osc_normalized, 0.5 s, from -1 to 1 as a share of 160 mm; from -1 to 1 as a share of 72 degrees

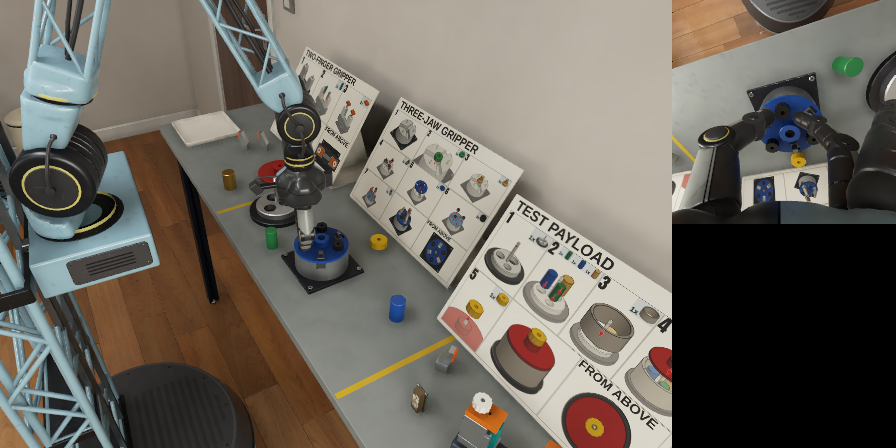R 473 -124 108, 1 0 -100, 26 97 0, 24, tips 0 -25 176, 30 123 159, 0 23 178, -30 124 157. Camera 153 -910 784, 36 71 -61, 89 -45 0

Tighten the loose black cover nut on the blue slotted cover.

[-0.007, 0.000, 0.003, -0.002, 0.000, 0.739, 0.68, 0.000, 0.000, 0.000, 0.000, 0.000, 0.000, 0.000, 0.000, 0.000, 0.000, 0.000, 0.000]
